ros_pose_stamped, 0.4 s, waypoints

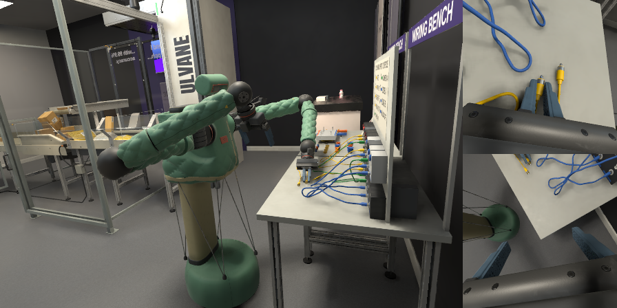R 523 -459 1163, 12 40 -91, 96 -30 0, 110. L 633 -71 867, 7 -74 -67, -100 -9 0, 13. Base. Camera 869 -1405 1374, -43 87 -24, 90 42 -10
right_pose: {position: {x: 0.5229, y: -0.4593, z: 1.1633}, orientation: {x: -0.786, y: -0.579, z: -0.173, w: 0.129}}
right_gripper: {position: 0.1100}
left_pose: {position: {x: 0.6328, y: -0.0707, z: 0.8666}, orientation: {x: 0.676, y: -0.615, z: 0.300, w: 0.273}}
left_gripper: {position: 0.0128}
base: {forward: 0.0000, left: 0.0000, turn_left: 0.000}

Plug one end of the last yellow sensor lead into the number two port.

right_pose: {position: {x: 0.5229, y: -0.4597, z: 1.1631}, orientation: {x: -0.786, y: -0.579, z: -0.173, w: 0.129}}
left_pose: {position: {x: 0.6327, y: -0.0705, z: 0.8773}, orientation: {x: 0.676, y: -0.616, z: 0.300, w: 0.273}}
left_gripper: {position: 0.0000}
base: {forward: 0.0000, left: 0.0001, turn_left: 0.000}
